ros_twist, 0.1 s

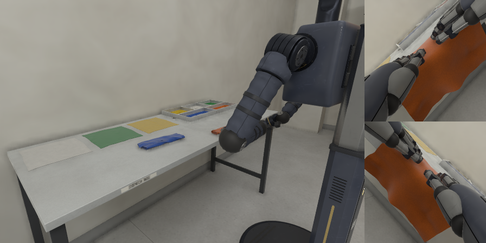R 406 -120 764, 35 20 -91, 79 46 41, 30, tips 57 104 74, 26 143 97, 4 154 101, -17 145 98, -40 123 85. L 395 20 766, 40 -8 -92, -90 18 -40, 29, tips 55 -104 74, 26 -141 100, 4 -154 102, -17 -143 100, -40 -123 85. Base. Camera -277 908 1211, 76 -58 -29, -61 -80 0

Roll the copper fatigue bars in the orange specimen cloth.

right_twist: {linear: {x: 0.002, y: 0.001, z: -0.010}, angular: {x: 0.00, y: 0.00, z: 0.00}}
right_gripper: {position: 0.029}
right_thumb: {thumb_x: 0.000, thumb_y: 0.000, thumb_z: 0.000}
right_index: {index_x: 0.000, index_y: 0.000, index_z: 0.000}
right_middle: {middle_x: 0.000, middle_y: 0.000, middle_z: 0.000}
right_ring: {ring_x: 0.000, ring_y: 0.000, ring_z: 0.000}
right_little: {little_x: 0.000, little_y: 0.000, little_z: 0.000}
left_twist: {linear: {x: 0.000, y: -0.001, z: -0.013}, angular: {x: 0.00, y: 0.00, z: 0.00}}
left_gripper: {position: 0.028}
left_thumb: {thumb_x: 0.000, thumb_y: 0.000, thumb_z: 0.000}
left_index: {index_x: 0.000, index_y: 0.000, index_z: 0.000}
left_middle: {middle_x: 0.000, middle_y: 0.000, middle_z: 0.000}
left_ring: {ring_x: 0.000, ring_y: 0.000, ring_z: 0.000}
left_little: {little_x: 0.000, little_y: 0.000, little_z: 0.000}
cmd_vel: {linear: {x: 0.000, y: 0.000}, angular: {z: 0.00}}
